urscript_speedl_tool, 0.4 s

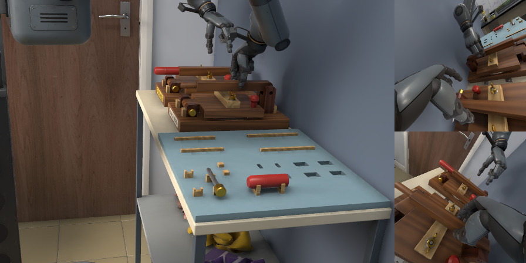R 145 321 1330, -3 100 -5, -24 4 97, 20, tips 17 29 123, 25 66 125, 6 66 124, -14 43 56. L 98 268 1583, 15 98 -14, -72 21 66, 56, tips 17 3 124, 28 -95 125, 6 -44 75, -13 -41 66. Base. Camera 1246, 2 34 94, 100 -6 0

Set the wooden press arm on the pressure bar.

speedl(in_tool([-0.001, 0.002, 0.021, 0.07, 0.00, 0.00]), a=5) # right
rq_move(242) # right
set_thumb([0.000, 0.000, 0.000]) # right
set_index([0.000, 0.000, 0.000]) # right
set_middle([0.000, 0.000, 0.000]) # right
set_ring([0.000, 0.000, 0.000]) # right
speedl(in_tool([0.000, 0.000, 0.000, 0.00, 0.00, 0.00]), a=5) # left
rq_move(107) # left
set_thumb([0.000, 0.000, 0.000]) # left
set_index([0.000, 0.000, 0.000]) # left
set_middle([0.000, 0.000, 0.000]) # left
set_ring([0.000, 0.000, 0.000]) # left
set_base([0.000, 0.000, 0.000])
